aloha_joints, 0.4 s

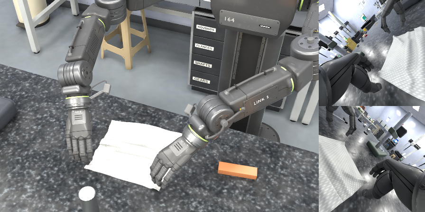R joints 87 41 -96 55 111 -38 -26, 714 -276 49, 14 8 -99, 86 49 16, 44, tips 13 10 104, 18 67 105, 4 67 105, -11 67 102, -23 69 92. L joints 90 3 -104 46 91 -33 12, 707 -61 49, 13 -11 -99, -80 58 -17, 44, tips 13 -11 104, 17 -67 105, 3 -67 105, -11 -67 102, -23 -69 91. Torso joints 656. Camera 1239 143 836, -66 -27 -70, -38 93 0
[1.563, 0.053, -1.813, 0.810, 1.590, -0.578, 0.205, 0.54, 0.013, -0.011, 0.104, 0.017, -0.067, 0.105, 0.003, -0.067, 0.105, -0.011, -0.067, 0.102, -0.023, -0.069, 0.091, 1.516, 0.715, -1.677, 0.961, 1.940, -0.660, -0.453, 0.55, 0.013, 0.010, 0.104, 0.018, 0.067, 0.105, 0.004, 0.067, 0.105, -0.011, 0.067, 0.102, -0.023, 0.069, 0.092, 0.656]

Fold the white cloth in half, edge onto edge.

[1.776, 0.256, -1.950, 1.303, 1.339, -0.725, 0.810, 0.54, 0.013, -0.012, 0.104, 0.018, -0.068, 0.105, 0.003, -0.067, 0.106, -0.010, -0.066, 0.102, -0.023, -0.069, 0.091, 1.637, 0.893, -1.733, 1.155, 1.950, -0.815, -0.462, 0.53, 0.013, 0.011, 0.104, 0.018, 0.066, 0.105, 0.003, 0.068, 0.105, -0.011, 0.067, 0.102, -0.024, 0.068, 0.092, 0.656]
